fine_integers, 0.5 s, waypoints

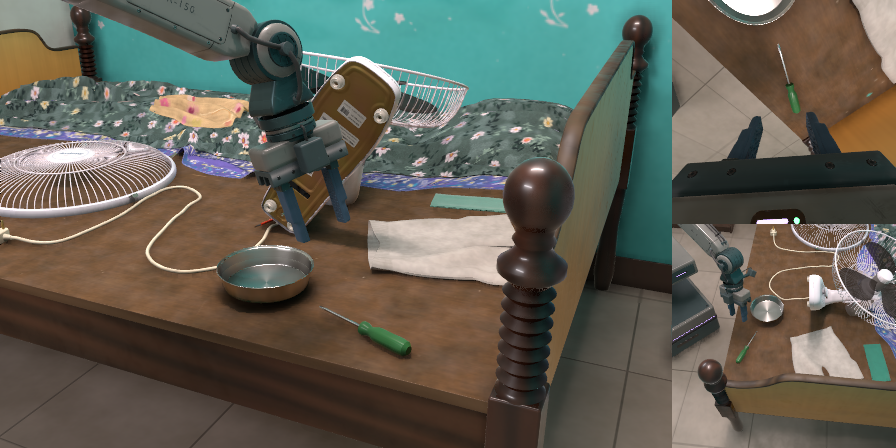R 649 162 651, 24 -16 -96, 95 24 20, 53. Camera 390 -649 1007, 30 87 -39, 94 -33 -2
64882,16193,65069,17811,22315,381,5290

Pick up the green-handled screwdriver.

70185,14434,58520,14360,22546,-3758,4909
